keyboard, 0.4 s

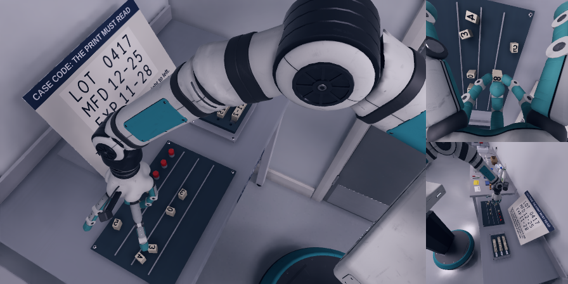R -182 772 334, -4 100 -8, -31 7 95, 89, tips 0 -119 127, 112 -36 129, 9 15 147, 13 -17 94, -15 -6 147. Base. Camera 849, 0 83 55, 100 0 0

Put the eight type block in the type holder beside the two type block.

> d75 r1 w88 e2 x15
